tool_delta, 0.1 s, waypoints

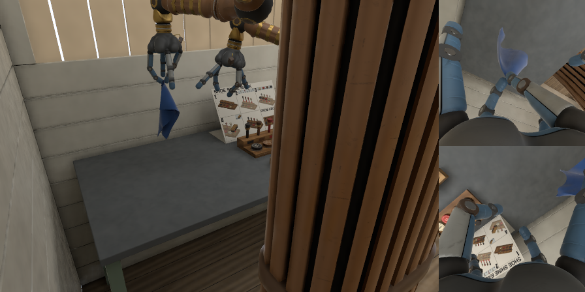R 15 309 1239, -23 97 0, -65 -15 74, 56, tips 0 -38 179, 146 0 157, 0 37 179, -146 0 158. L -216 246 1176, -2 100 0, 95 2 31, 1, tips 0 -5 177, 120 0 176, 1 -25 176, -116 0 177. Base. Camera 640, -1 42 91, 100 1 0

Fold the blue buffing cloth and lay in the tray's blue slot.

R525491535492523512500t500500500i500500500m500499500r501500500 L494483500501502521499t500497498i500500500m498508496r499500500 B500500500
